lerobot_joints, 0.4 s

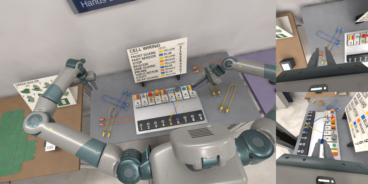R joints 81 63 -93 112 -61 55 -49, 512 -198 184, -8 68 -73, 99 -5 -16, 13. L joints 118 61 -121 92 -77 84 27, 599 481 277, 0 0 -100, 1 -100 0, 26. Torso joints 775. Base. Camera 29 108 1163, 47 7 -88, -13 -98 -15
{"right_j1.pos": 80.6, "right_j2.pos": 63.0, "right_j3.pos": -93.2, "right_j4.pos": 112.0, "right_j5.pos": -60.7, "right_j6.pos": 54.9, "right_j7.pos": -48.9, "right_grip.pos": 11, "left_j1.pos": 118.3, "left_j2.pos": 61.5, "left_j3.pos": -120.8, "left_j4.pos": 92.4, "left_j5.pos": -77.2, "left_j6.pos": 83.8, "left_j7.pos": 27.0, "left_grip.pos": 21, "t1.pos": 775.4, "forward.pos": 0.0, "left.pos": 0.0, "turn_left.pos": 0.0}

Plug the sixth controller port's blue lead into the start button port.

{"right_j1.pos": 68.8, "right_j2.pos": 58.7, "right_j3.pos": -91.7, "right_j4.pos": 105.3, "right_j5.pos": -61.4, "right_j6.pos": 43.7, "right_j7.pos": -66.1, "right_grip.pos": 0, "left_j1.pos": 118.4, "left_j2.pos": 61.5, "left_j3.pos": -120.8, "left_j4.pos": 92.4, "left_j5.pos": -77.2, "left_j6.pos": 83.8, "left_j7.pos": 27.0, "left_grip.pos": 21, "t1.pos": 775.5, "forward.pos": 0.0, "left.pos": 0.0, "turn_left.pos": 0.0}
